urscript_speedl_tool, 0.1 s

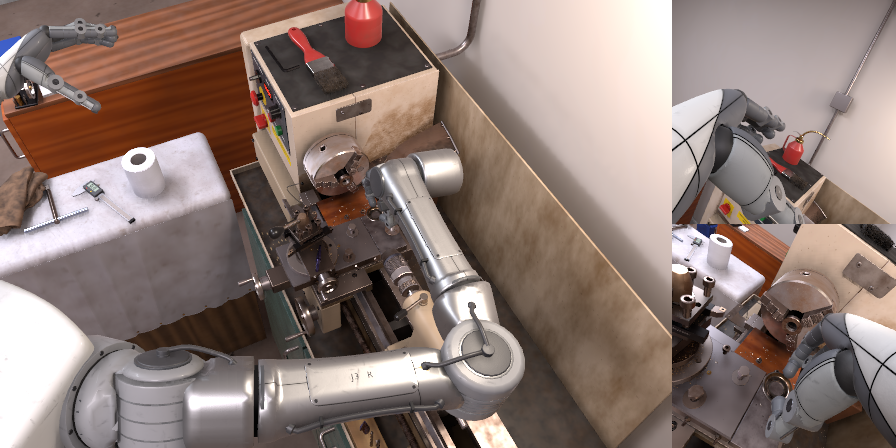R 51 973 757, -10 99 -5, -45 0 89, 12, tips 17 32 122, 18 74 123, 7 48 70, -11 45 63. L -377 610 763, 93 37 3, -9 31 -95, 104, tips 9 10 133, 25 -112 135, 7 -113 135, -11 -113 131. Camera 1252, -3 80 60, 100 3 0

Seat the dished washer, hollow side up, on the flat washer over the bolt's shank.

speedl(in_tool([-0.072, -0.027, -0.022, -0.01, 0.27, 0.00]), a=5) # right
rq_move(255) # right
set_thumb([0.000, 0.000, 0.000]) # right
set_index([0.000, 0.000, 0.000]) # right
set_middle([0.000, 0.000, 0.000]) # right
set_ring([0.000, 0.000, 0.000]) # right
speedl(in_tool([-0.002, -0.004, 0.004, 0.00, 0.00, 0.00]), a=5) # left
rq_move(0) # left
set_thumb([0.000, 0.000, 0.000]) # left
set_index([0.000, 0.000, 0.000]) # left
set_middle([0.000, 0.000, 0.000]) # left
set_ring([0.000, 0.000, 0.000]) # left
